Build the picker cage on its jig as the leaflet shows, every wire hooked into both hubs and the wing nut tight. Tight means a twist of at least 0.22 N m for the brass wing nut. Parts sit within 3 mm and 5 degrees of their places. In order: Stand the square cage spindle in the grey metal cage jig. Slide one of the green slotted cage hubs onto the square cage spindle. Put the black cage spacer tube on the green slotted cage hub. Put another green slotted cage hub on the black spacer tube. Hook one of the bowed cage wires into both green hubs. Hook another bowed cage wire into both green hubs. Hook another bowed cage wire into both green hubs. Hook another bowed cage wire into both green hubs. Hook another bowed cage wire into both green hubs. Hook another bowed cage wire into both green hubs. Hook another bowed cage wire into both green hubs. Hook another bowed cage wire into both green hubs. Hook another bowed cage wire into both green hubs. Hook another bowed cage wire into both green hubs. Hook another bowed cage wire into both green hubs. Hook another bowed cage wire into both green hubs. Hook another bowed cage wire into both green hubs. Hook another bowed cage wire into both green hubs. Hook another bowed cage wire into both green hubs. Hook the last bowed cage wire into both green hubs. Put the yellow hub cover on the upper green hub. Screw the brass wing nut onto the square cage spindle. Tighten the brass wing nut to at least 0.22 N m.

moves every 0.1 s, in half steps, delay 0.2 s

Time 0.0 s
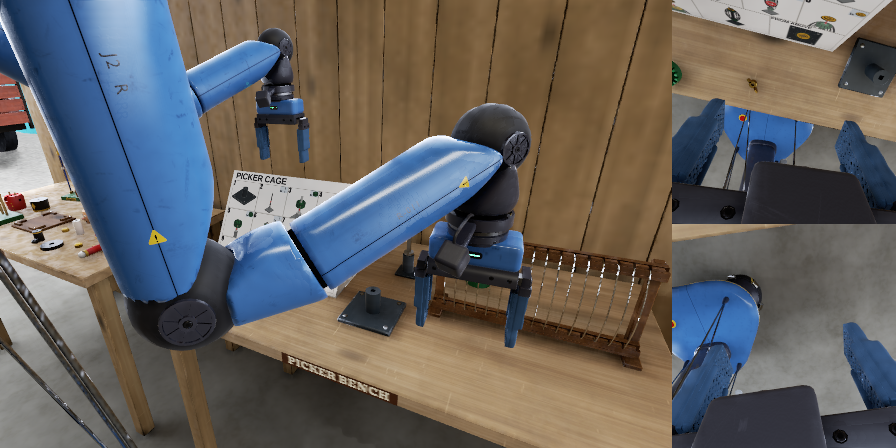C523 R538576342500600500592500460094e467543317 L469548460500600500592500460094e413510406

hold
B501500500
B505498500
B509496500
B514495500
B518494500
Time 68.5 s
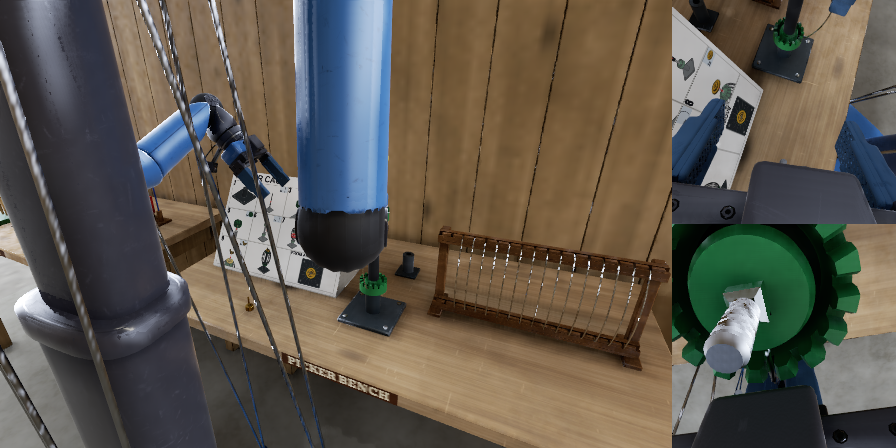C523 R511588418500600500590500456009e501538339 L464563451564574479469500405094e400539391

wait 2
R498498495
R494494487
R490490481
R490488477
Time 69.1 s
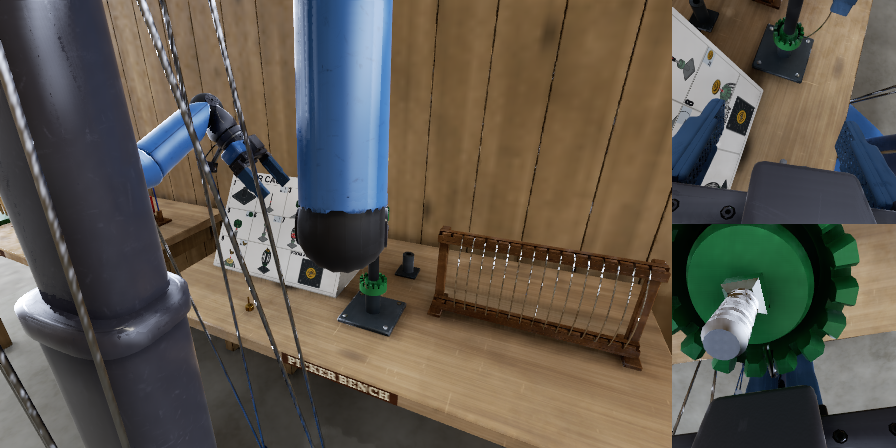C523 R510588417500600500590500456009e501538338 L464563451564574479469500405094e400539391

R491488473
R493488469
R512490470
R542494471500502500500
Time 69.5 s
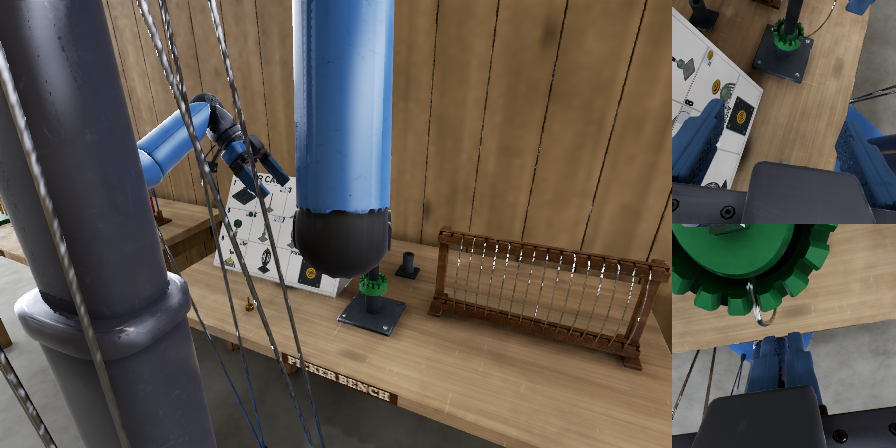C523 R508585411500600500590500456009e501536333 L464563451564574479469500405094e400539391

R566498479
R584502490
R592508502
R592514507
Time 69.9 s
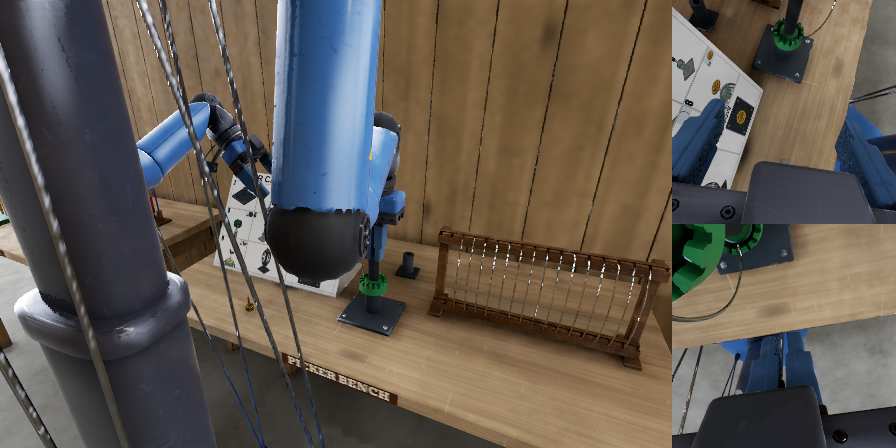C523 R519584406499600500589501455009e495535330 L464563451564574479469500405094e400539391

R591524510
R585534513
R582540516
R581542519
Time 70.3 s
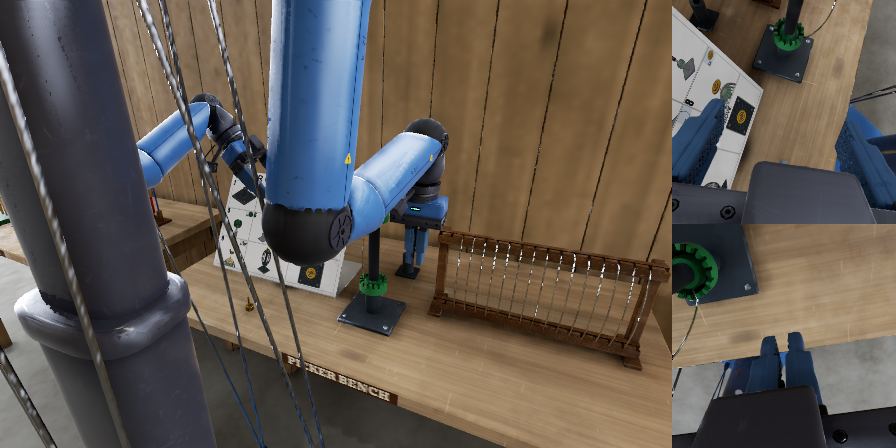C523 R539589408499600500589501455009e491538342 L464563451564574479469500405094e400539391

R573540523
R557534525
R542528525
R527520524
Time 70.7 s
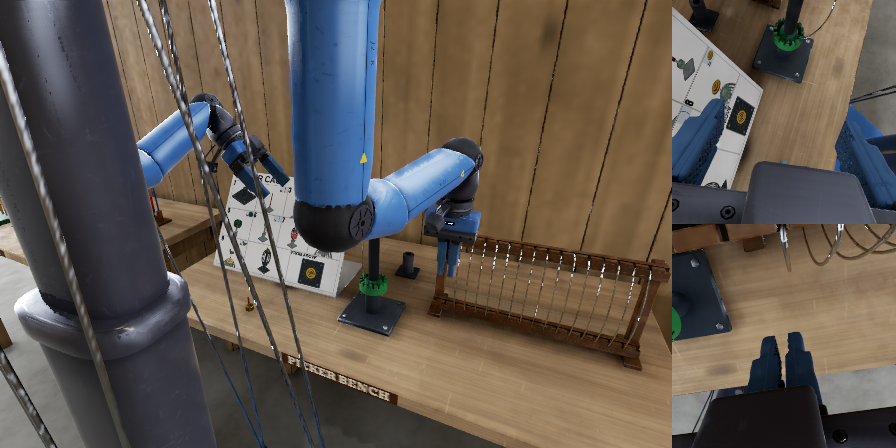C523 R555598412499600500589501455009e498540354 L464563451564574479469500405094e400539391

R515514521
R510510519
R507508516
R507506514
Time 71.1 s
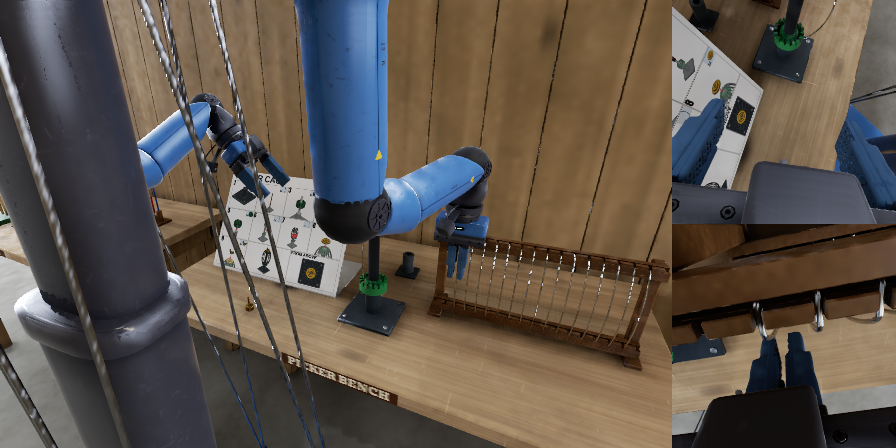C523 R561602417500600500589500455009e504540360 L464563451564574479469500405094e400539391

R508504512
R506502511
R503500508
hold
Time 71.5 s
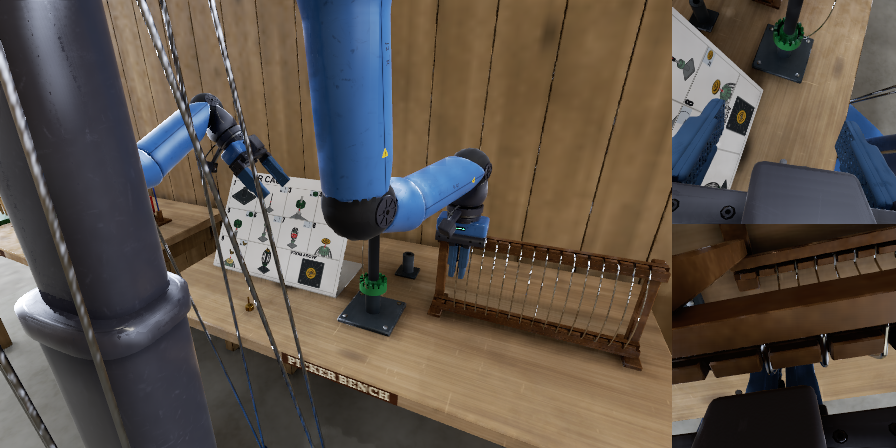C523 R562604420500600500589500455009e506540363 L464563451564574479469500405094e400539391

hold
R500500500
hold
R500500500500500500491
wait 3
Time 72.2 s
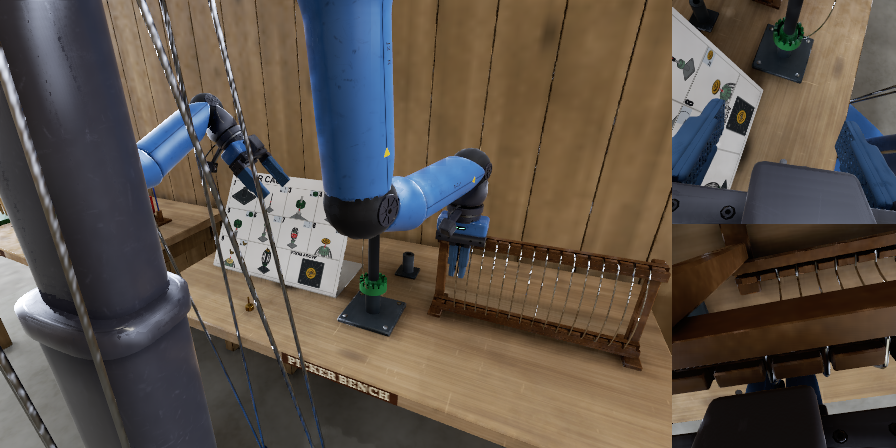C523 R562604421500600500589500455009e507540363 L464563451564574479469500405094e400539391

hold
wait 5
R500494500
R500486500
R500482500
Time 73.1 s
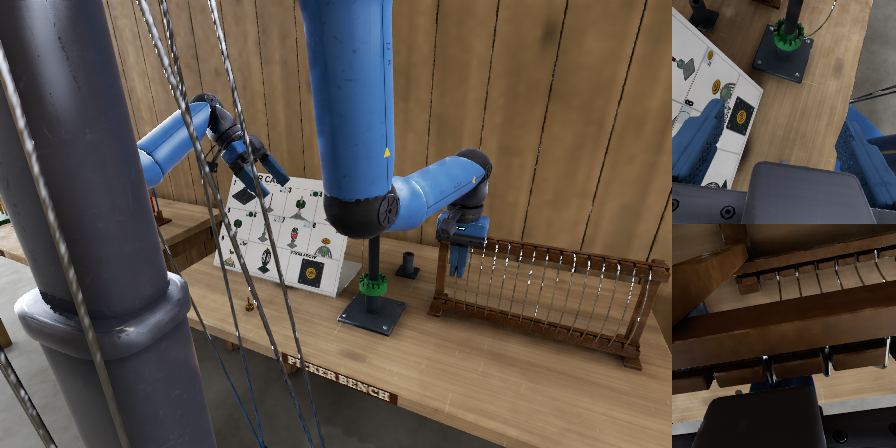C523 R562604421500600500589500455005e507540363 L464563451564574479469500405094e400539391

R500480500
R500480500
R500484500
R498486495
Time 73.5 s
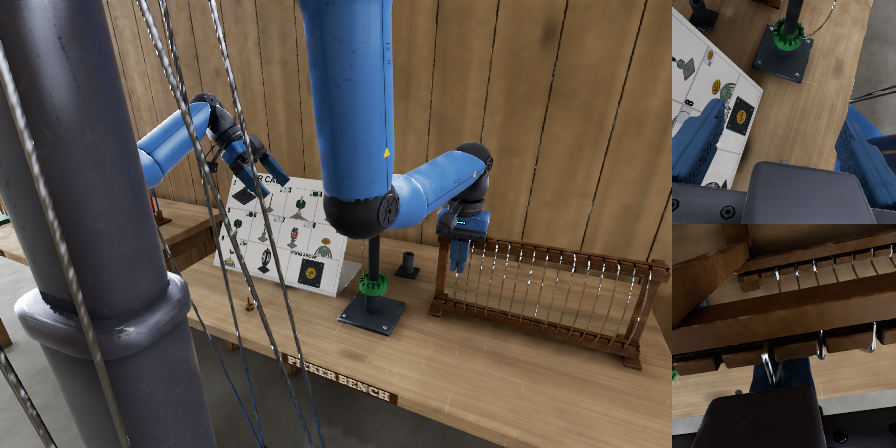C523 R562600421500600500589500455005e507540363 L464563451564574479469500405094e400539391

R493486486
R484488474500502500500
R474490462500506500500
R462488461500514500500
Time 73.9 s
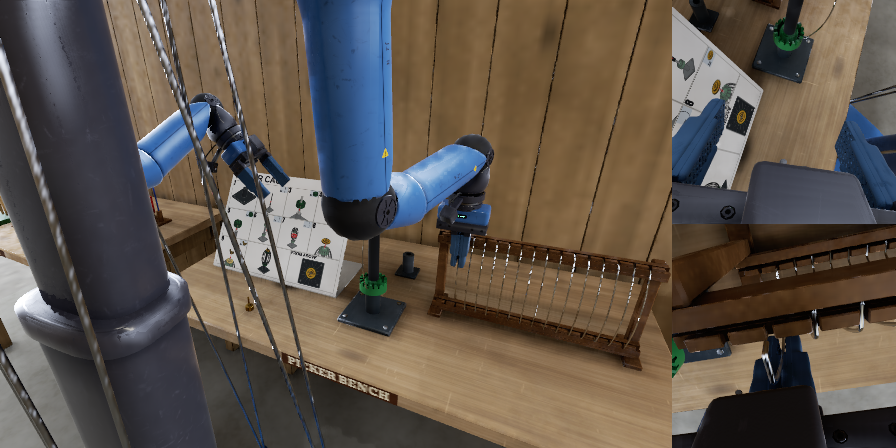C523 R562597420500600500589500455005e506540362 L464563451564574479469500405094e400539391

R451482472500524500500
R445478480500530500500
R441476481499534502500
R440476478499536502500
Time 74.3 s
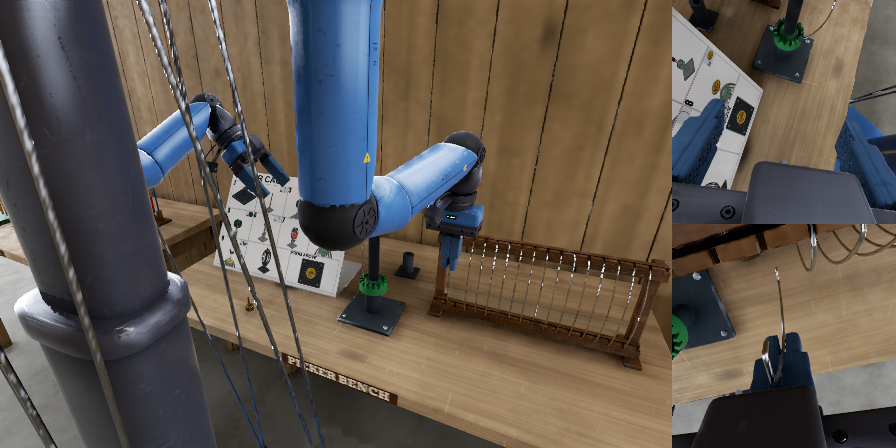C523 R554594412500600500584500445005e498540354 L464563451564574479469500405094e400539391

R440474478500536500500
R440474478500536500500
R442476479499536502500
R444478480501536503500
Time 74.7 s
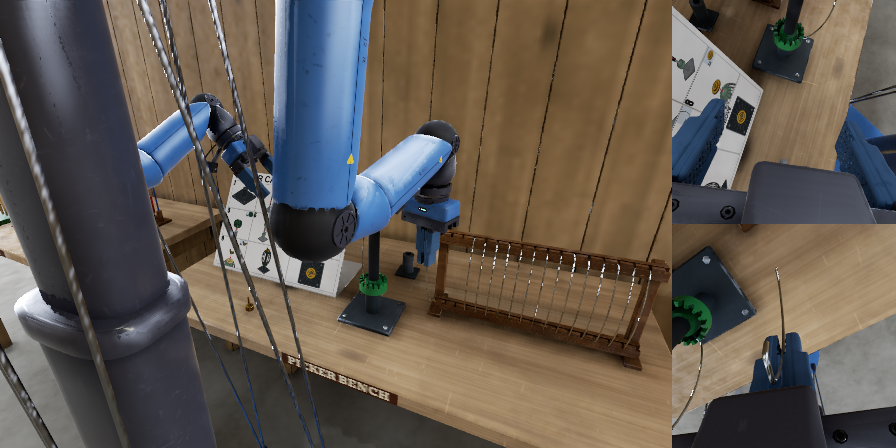C523 R540588407501600500566500425005e492538344 L464563451564574479469500405094e400539391

R443478481502534501500
R439484486500534500500
R435492489499536502500
R436496498499536502500
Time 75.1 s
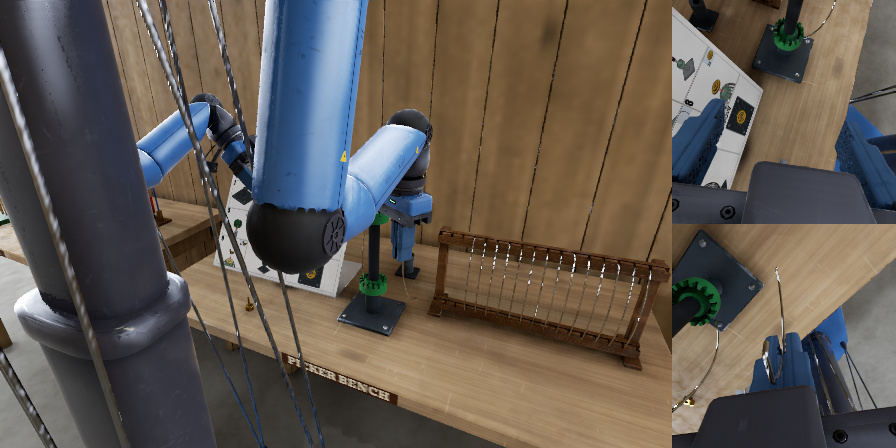C523 R527583403500600500543500410005e489535333 L464563451564574479469500405094e400539391

R437500507500536500500
R438502514502536501500
R439500523501536503500
R441498530499536502500
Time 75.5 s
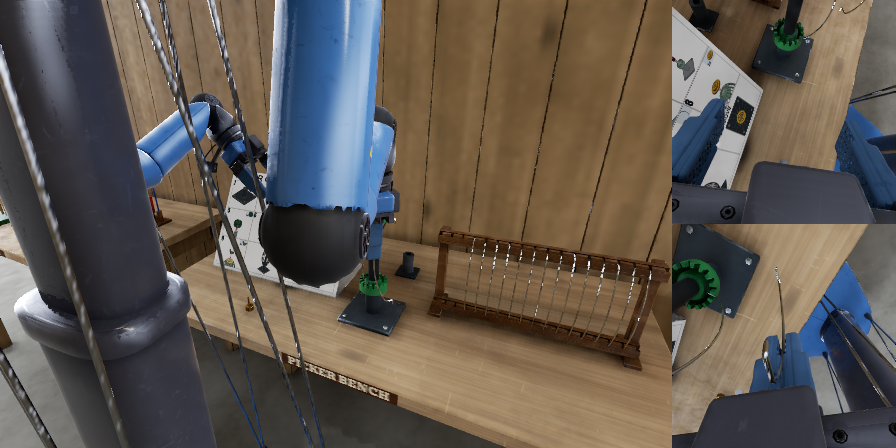C523 R513581402501600500517500401005e496533325 L464563451564574479469500405094e400539391

R441498535499536502500
R447500541501536503500
R455500547501536503500
R461498553500536500500
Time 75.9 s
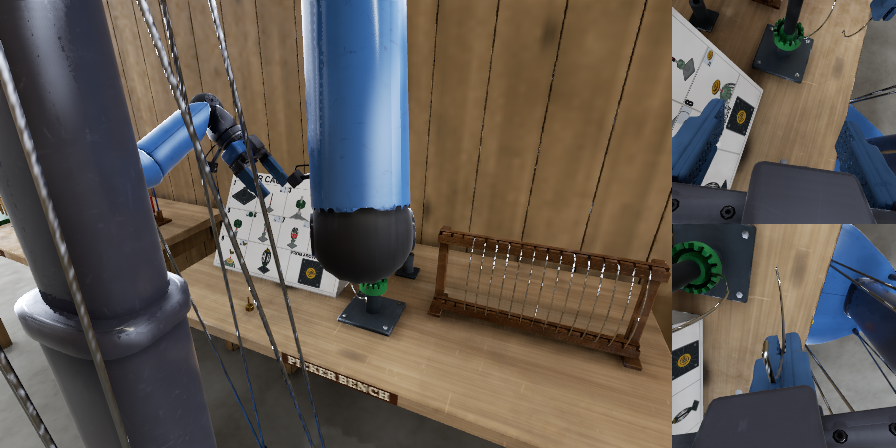C523 R500581408501600500489500401005e506535329 L464563451564574479469500405094e400539391

R466498558500536500500
R473498562500536500500
R480500565500534500500
R488500566500534500500
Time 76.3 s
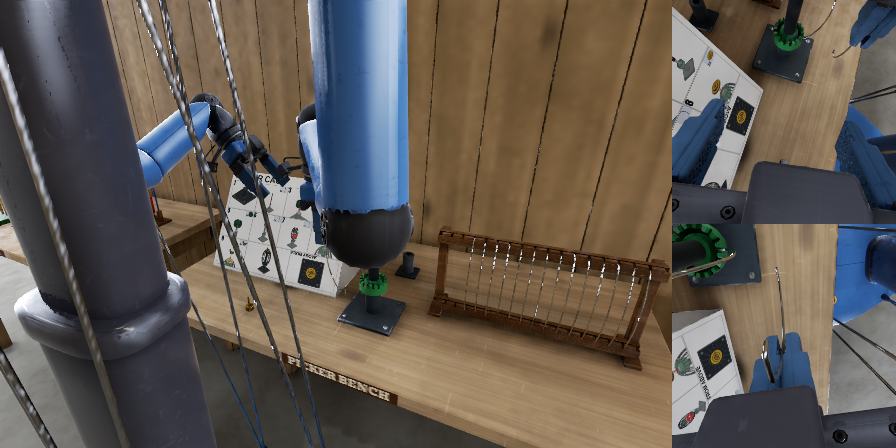C523 R491581419500600500462500408005e507539343 L464563451564574479469500405094e400539391

R497498568502536501500
R504498566502536501500
R513498564500536500500
R523500561500536500500
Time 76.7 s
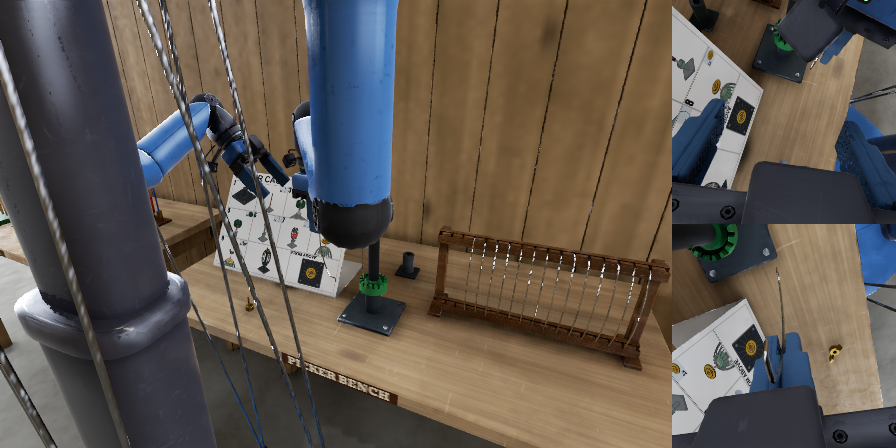C523 R488581434500600500438500422005e504540358 L464563451564574479469500405094e400539391

R530500559502534501500
R538500556503534499500
R542498551501536498500
R546498546500536500500
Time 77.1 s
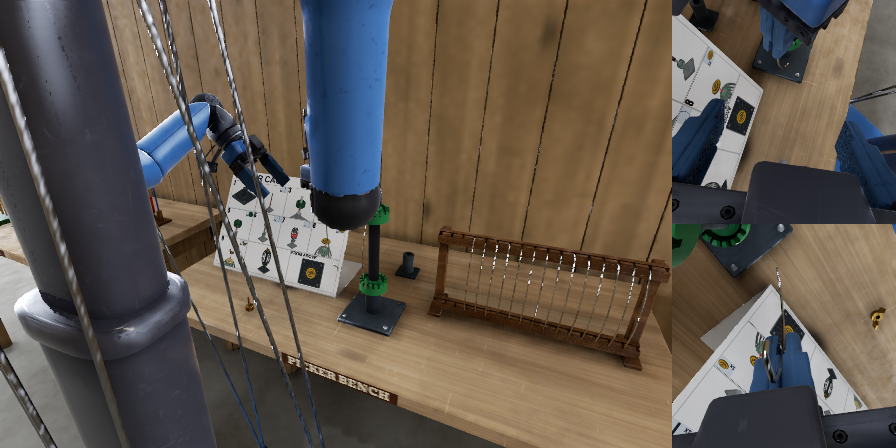C523 R493581448499600500419499442005e502540371 L464563451564574479469500405094e400539391

R551500540500534500500
R556502531501534498500
R562500523501536498500
R561498514500536500500
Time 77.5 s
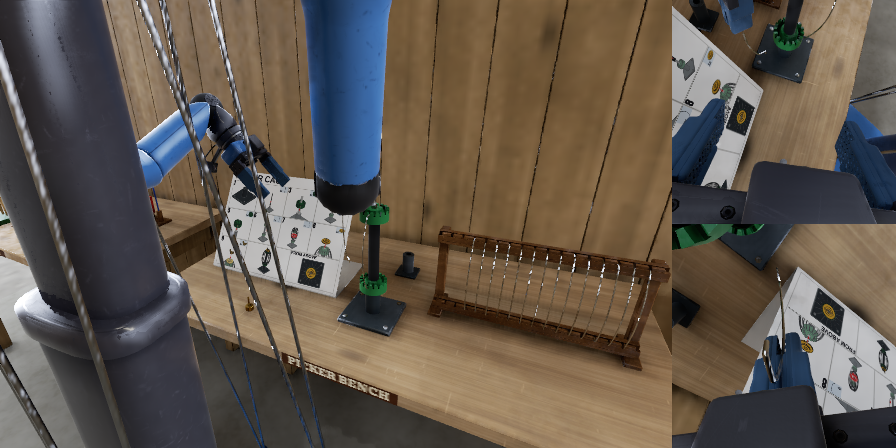C523 R503581459499600499406499466005e503538380 L464563451564574479469500405094e400539391

R559500502500532500500
R548500487501526498500
R525500465501516498500
R508500454500510500500
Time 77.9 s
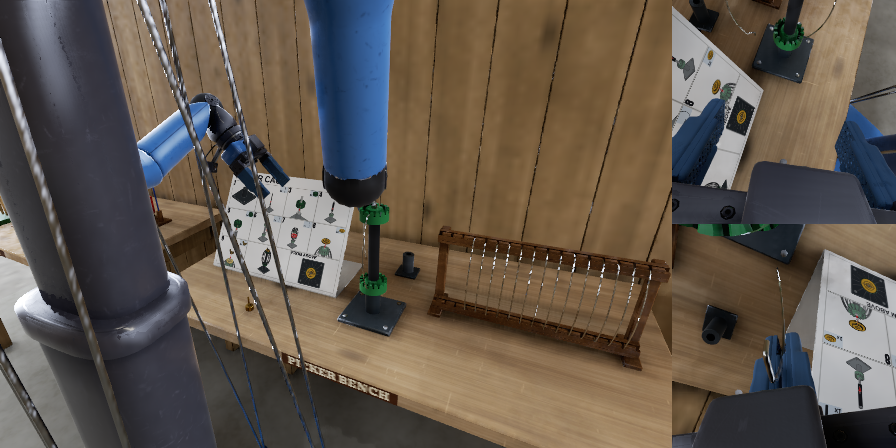C523 R517582462499600500400499492005e507537384 L464563451564574479469500405094e400539391

R496502455
R495502464500502500500
R496502473
R499502482
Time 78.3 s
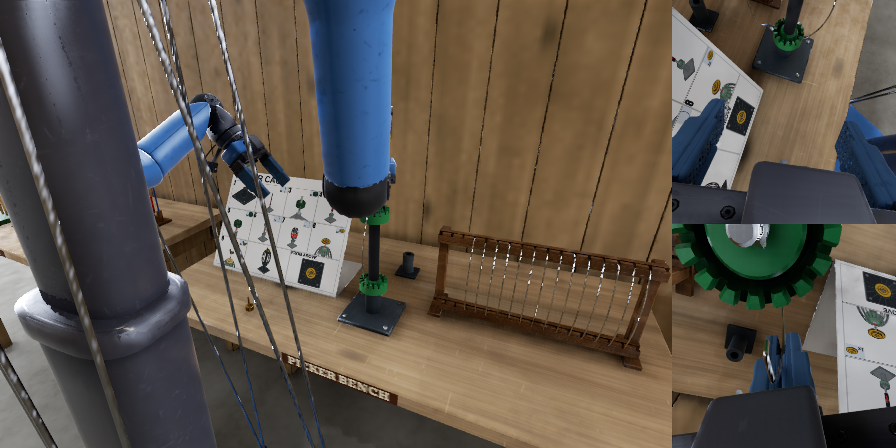C523 R520582454500600500400500501005e506539376 L464563451564574479469500405094e400539391

hold
hold
hold
R498498499500502500500
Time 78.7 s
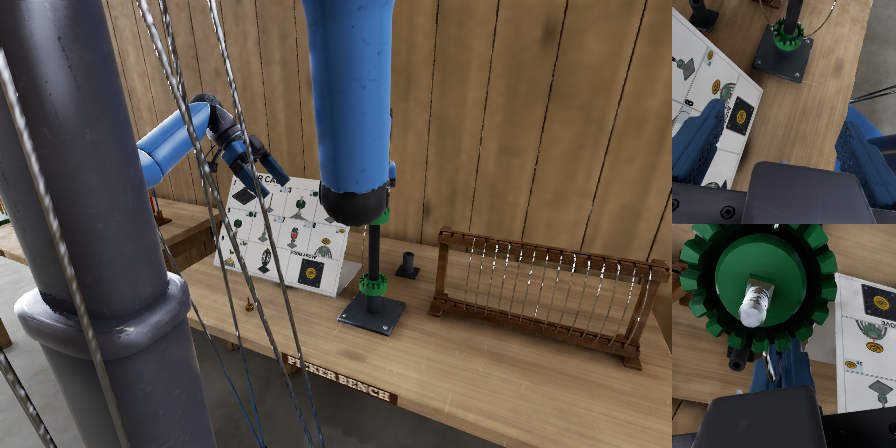C523 R519582449500600500400500502005e506539372 L464563451564574479469500405094e400539391

hold
R500500500
R500502500
R500506500
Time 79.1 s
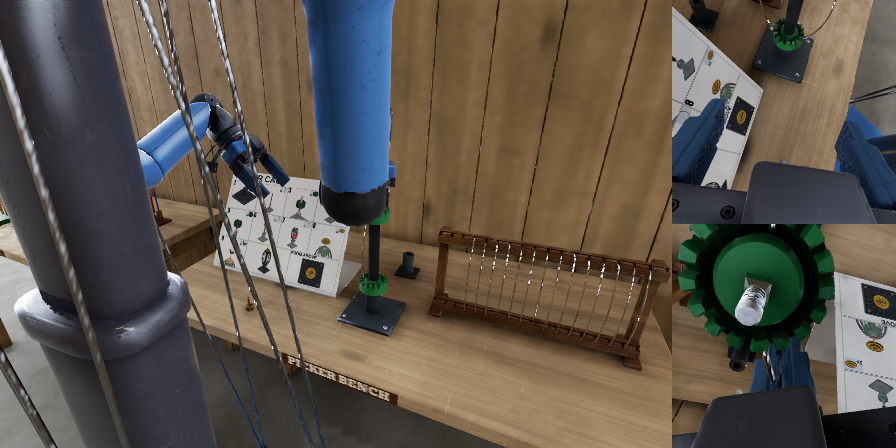C523 R519582449500600500400500503005e506539372 L464563451564574479469500405094e400539391

R500510500
R502510501
R502510501
R499510502
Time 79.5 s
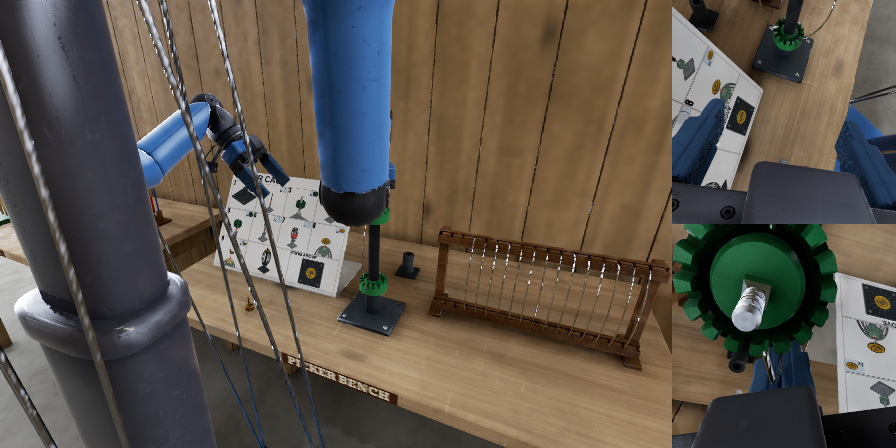C523 R519583449500600500400500503005e506539372 L464563451564574479469500405094e400539391

R498510499
R499510497
R500510500
R500508500
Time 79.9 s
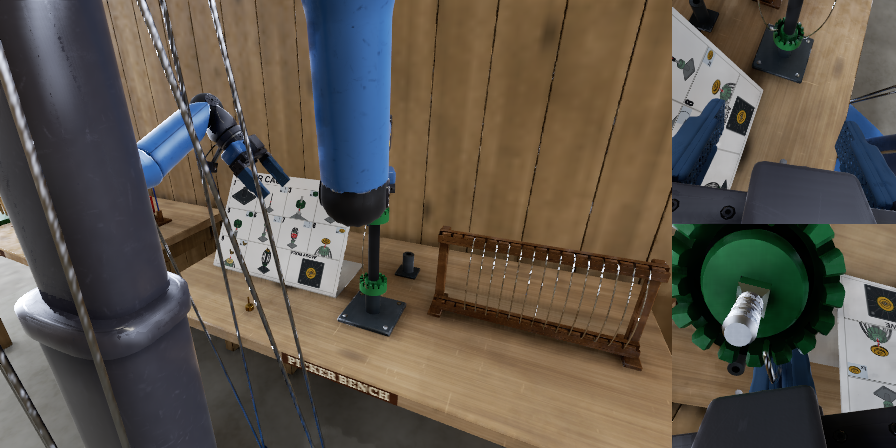C523 R519586450500600500400500503005e506539372 L464563451564574479469500405094e400539391

R499506502
R500506500
hold
hold
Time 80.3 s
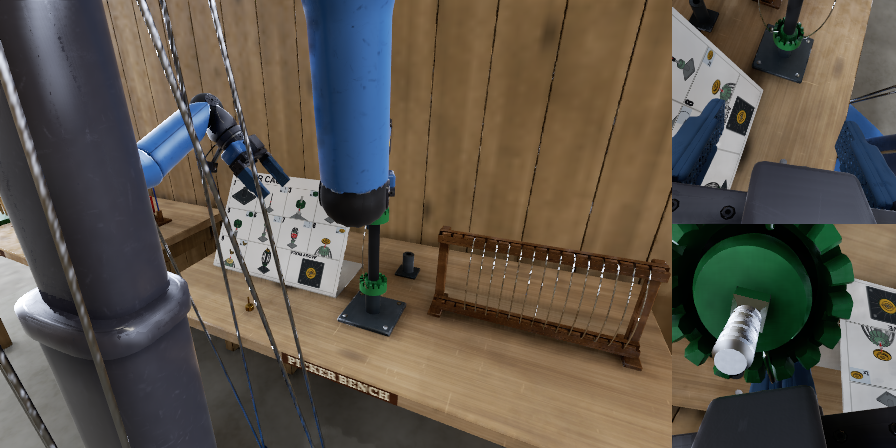C523 R519588450500600500400500503005e506539371 L464563451564574479469500405094e400539391

hold
R500502500500500500514
R500502500500500500505
hold
hold
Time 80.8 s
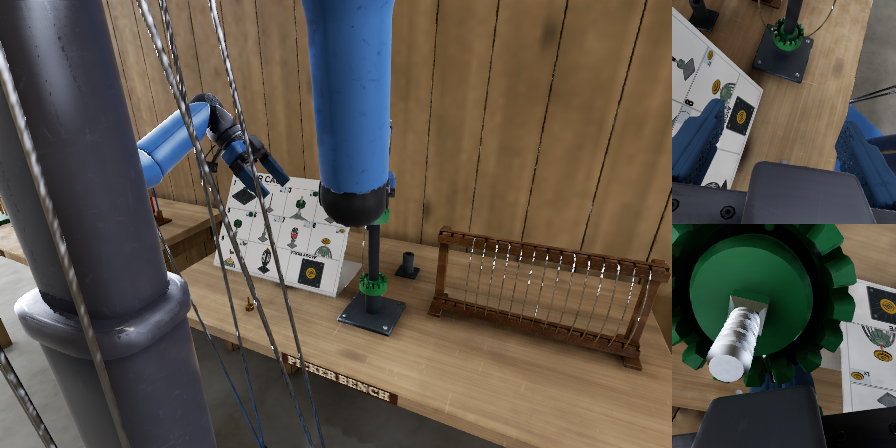C523 R519588450500600500400500503005e506539371 L464563451564574479469500405094e400539391

hold
hold
hold
hold
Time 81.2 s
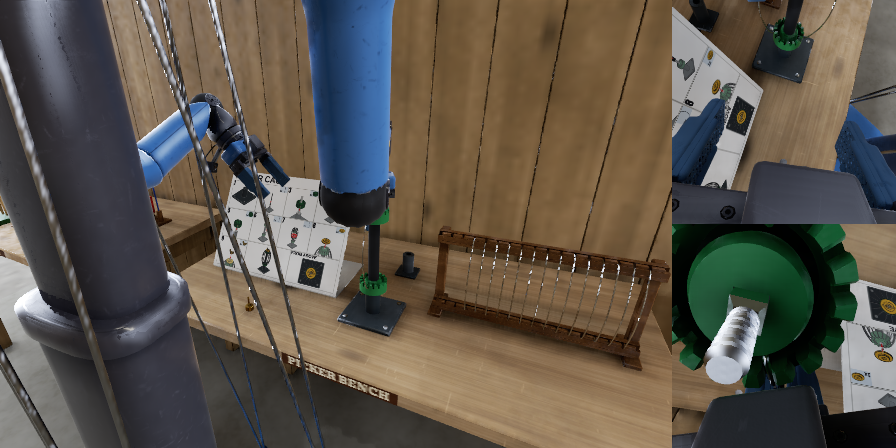C523 R519589450500600500400500503010e506539371 L464563451564574479469500405094e400539391

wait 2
R500498500
R501494509500498500500
R503492520
R505490526500498500500
R503488529500498500500
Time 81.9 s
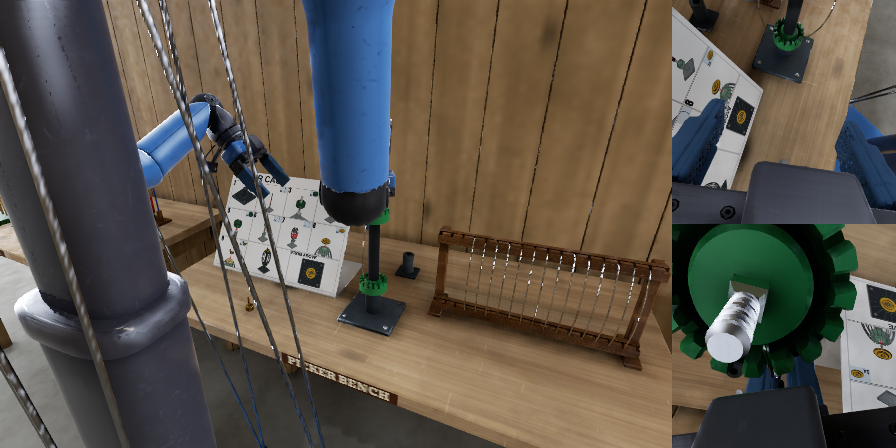C523 R519588451500600500400500502010e506539372 L464563451564574479469500405094e400539391

R501486530500496500500
R494486530500492500500
R477492519500484500500
R460496503500474500500
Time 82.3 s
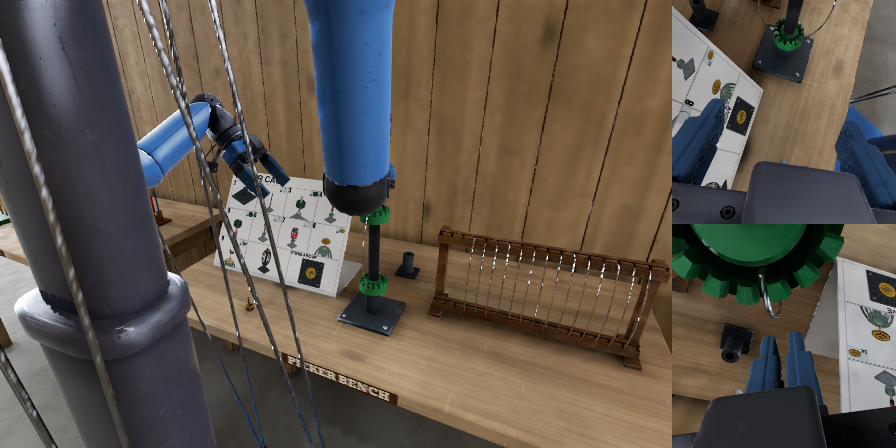C523 R520585458500600500400500499010e507538379 L464563451564574479469500405094e400539391

R448498490500468500500
R440498483500466500500
R441500474500464500500
R446498468502464501500
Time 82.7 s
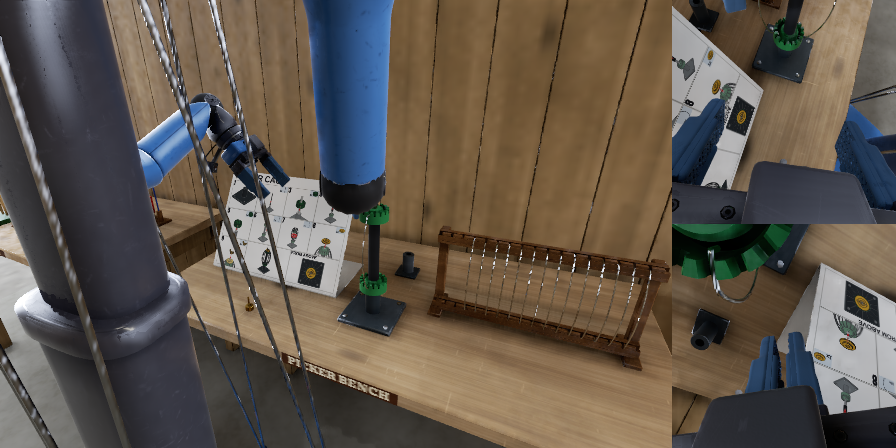C523 R510584458500600500402500479010e505538380 L464563451564574479469500405094e400539391

R450500458500464500500
R456500454500464500500
R462500450499464502500
R468502444499464502500
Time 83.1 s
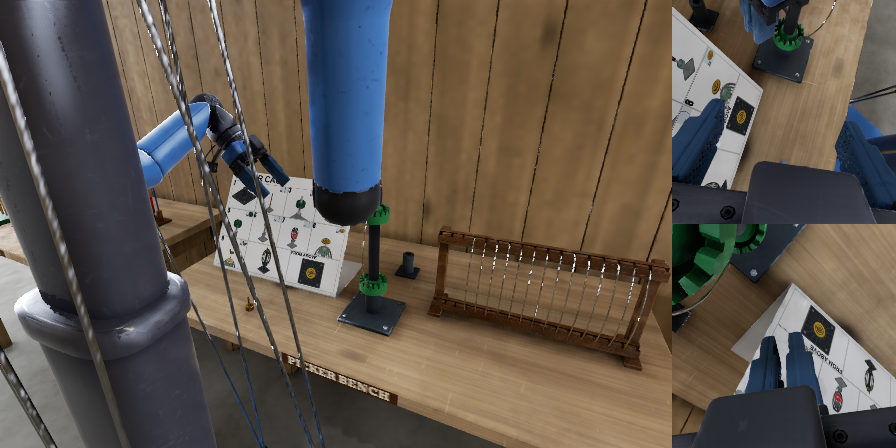C523 R498584450501600500412501452010e503539372 L464563451564574479469500405094e400539391

R478502442500464500500
R486500438500464500500
R494498435499464502500
R503500434499462502500
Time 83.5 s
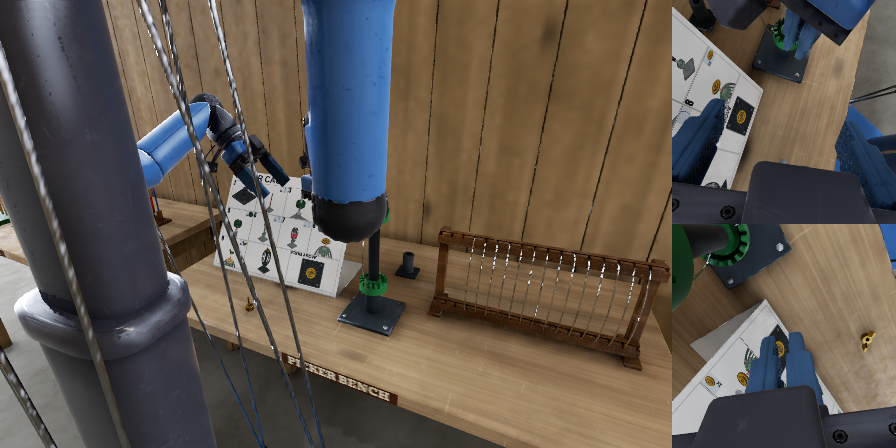C523 R492584437501600501429501430010e503540361 L464563451564574479469500405094e400539391

R510500437500464500500
R516500439498464499500
R525500443498464499500
R535502445500464500500
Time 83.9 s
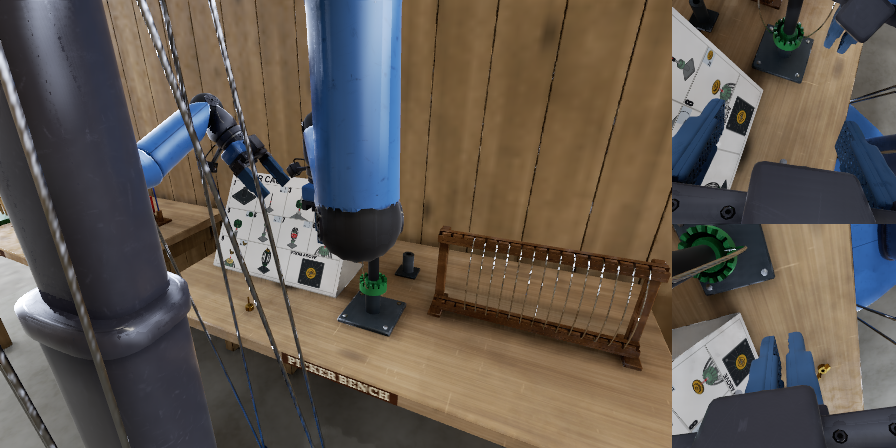C523 R493584423500600501452501412010e506539347 L464563451564574479469500405094e400539391

R542500450500464500500
R547498458500464500500
R553500465498464499500
R559502472498464499500
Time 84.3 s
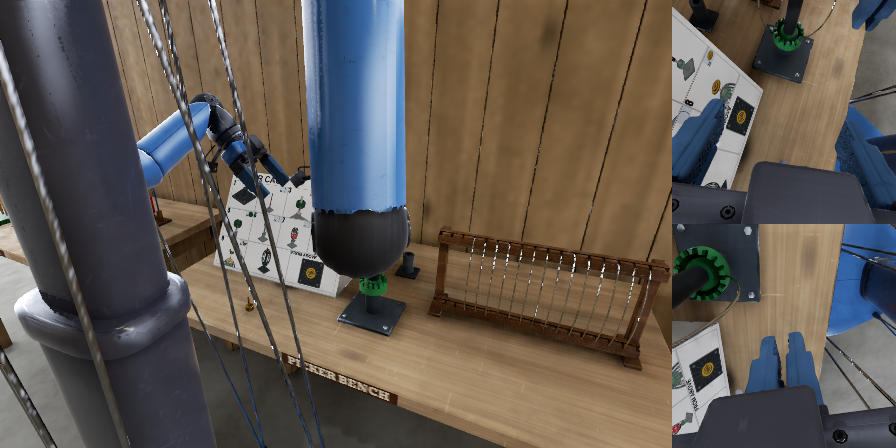C523 R502584412500600501478500402010e505536333 L464563451564574479469500405094e400539391

R562500480501464498500
R562498486501462498500
R562500495499462497500
R566502503499464497500
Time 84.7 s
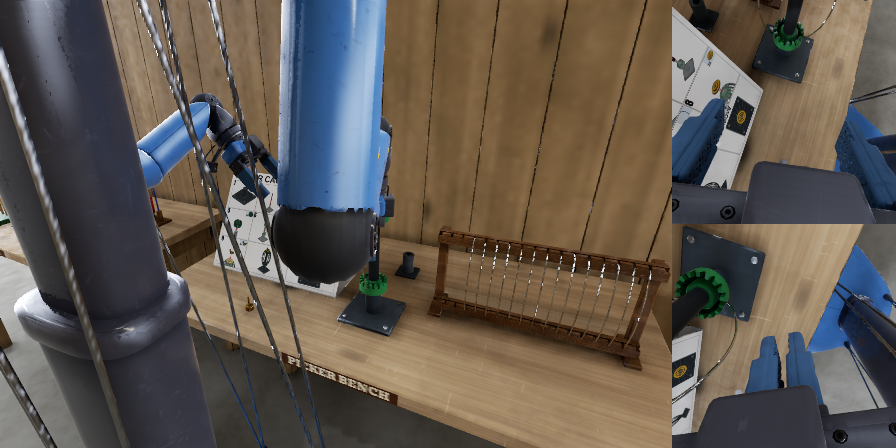C523 R515584406499600501506501400010e497534328 L464563451564574479469500405094e400539391

R565504509500464500500
R563506510500464500500
R562512507499462497500
R561516505499462497500
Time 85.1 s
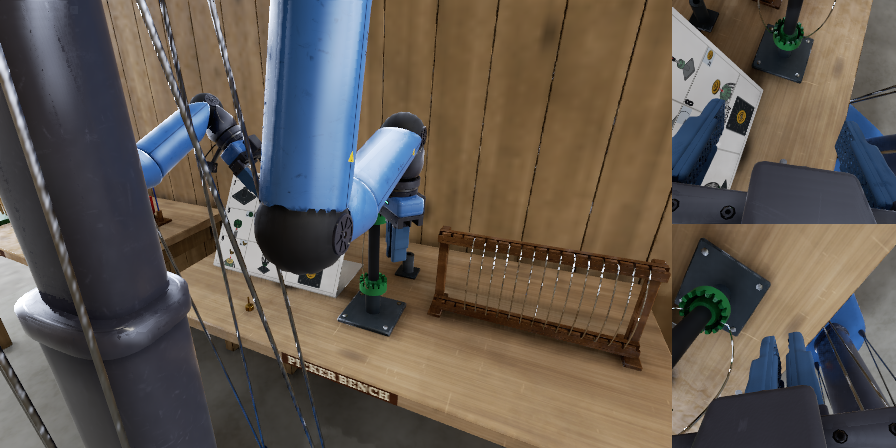C523 R529585406499600501534501406010e491536335 L464563451564574479469500405094e400539391

R561520503501464498500
R562522501500464500500
R561524503498464499500
R562526507499464497500
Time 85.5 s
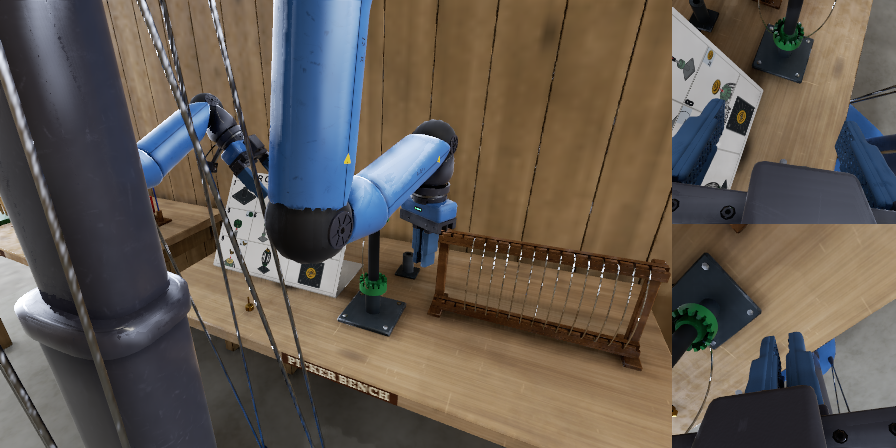C523 R542589407499600501559501420010e491538344 L464563451564574479469500405094e400539391

R558528510501464498500
R556528512501464498500
R549526511501466498500
R542524513500472500500
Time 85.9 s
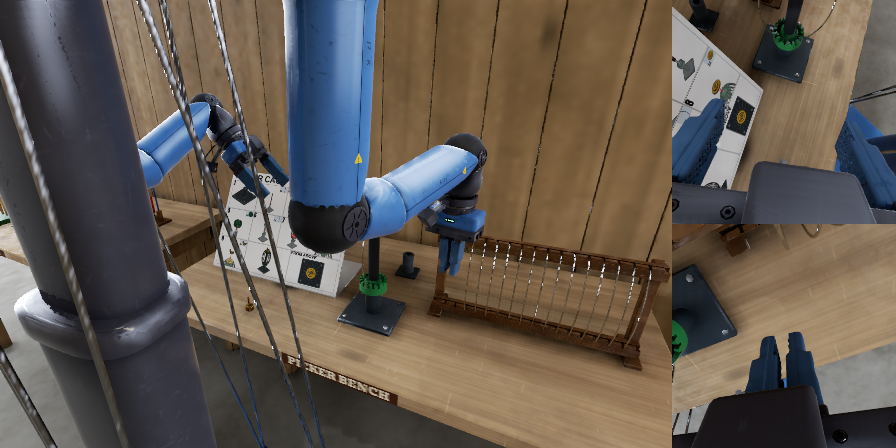C523 R556595409499600500579501439010e497540353 L464563451564574479469500405094e400539391

R534520518500482500500
R525516523501492498500
R517512522
R511510522
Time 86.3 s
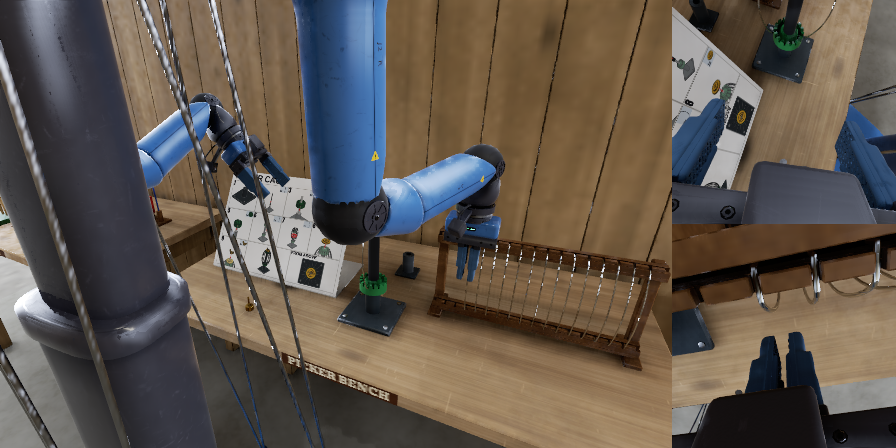C523 R564600412499600500589501455010e503540360 L464563451564574479469500405094e400539391

R506506517500500500500
R506506513
R506504511
R504502510
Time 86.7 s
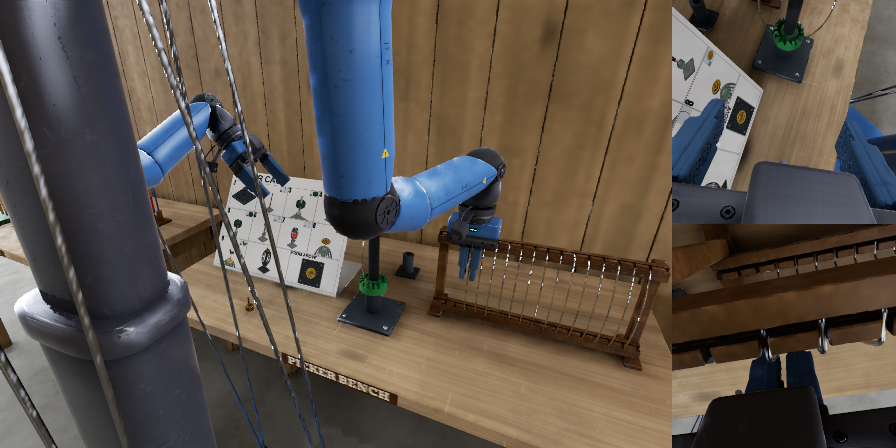C523 R567603417500600500589500455010e507540363 L464563451564574479469500405094e400539391

hold
hold
R500500500
hold
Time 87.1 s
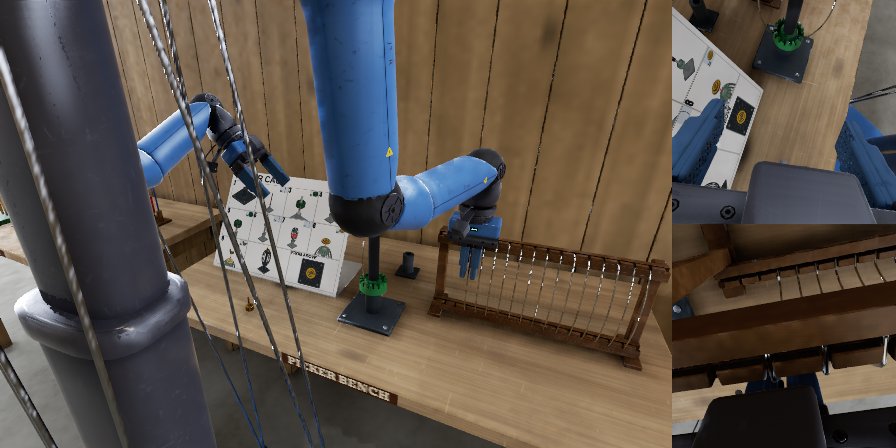C523 R568603418500600500589500455010e509540364 L464563451564574479469500405094e400539391

R500500500500500500490
hold
hold
hold
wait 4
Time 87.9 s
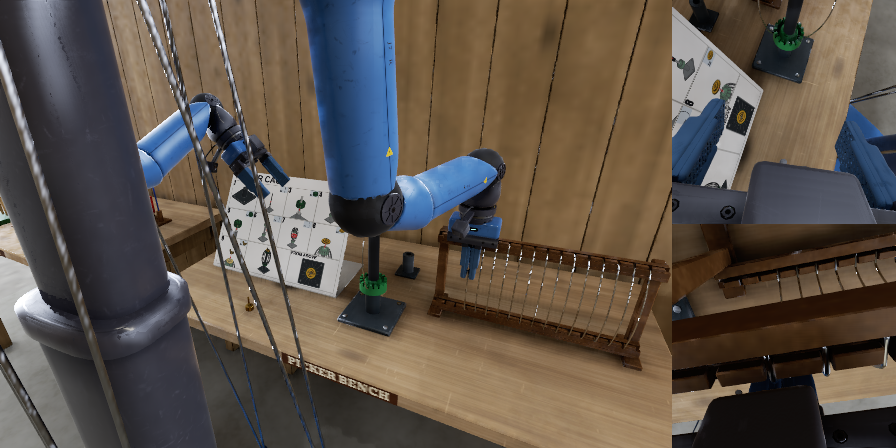C523 R568603418500600500589500455005e509540364 L464563451564574479469500405094e400539391

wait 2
R501498498
R499492497
R498484499
R500482500
R500482500
R500482500
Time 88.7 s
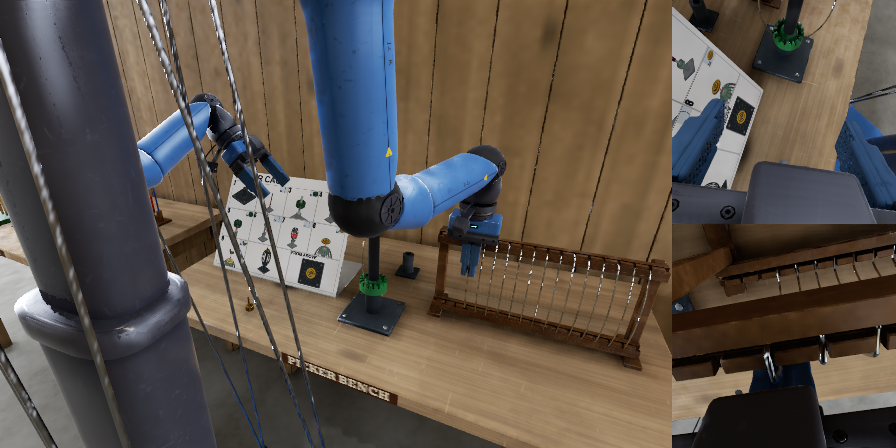C523 R568601418500600500589500455005e509540364 L464563451564574479469500405094e400539391

R500484500
R496486490
R489488478
R480490468500502500500
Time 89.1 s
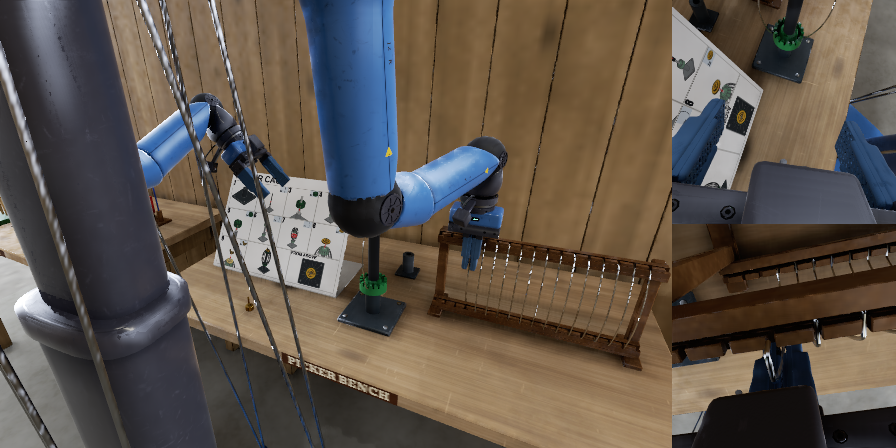C523 R567597418500600500589500455005e509540364 L464563451564574479469500405094e400539391

R469490464500508500500
R454486469500518500500
R442482477498528499500
R438478482498532499500
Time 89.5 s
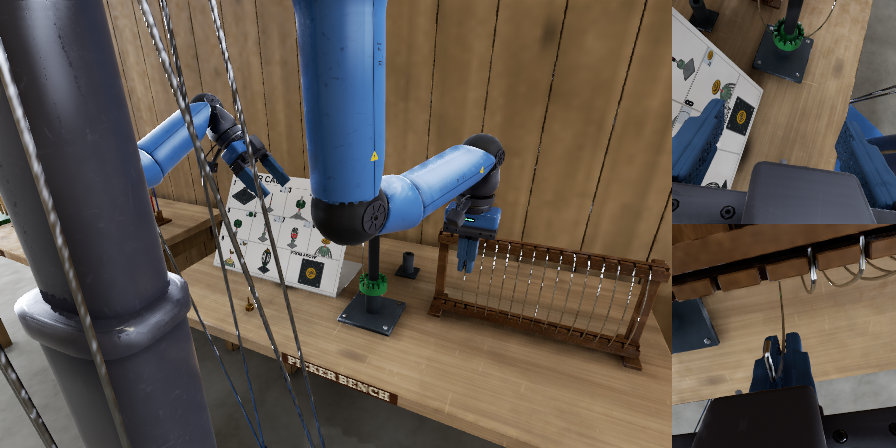C523 R562595411500600501587500451005e503540359 L464563451564574479469500405094e400539391

R438478484499534502500
R438478484501536503500
R436476483502536501500
R433476484500534500500
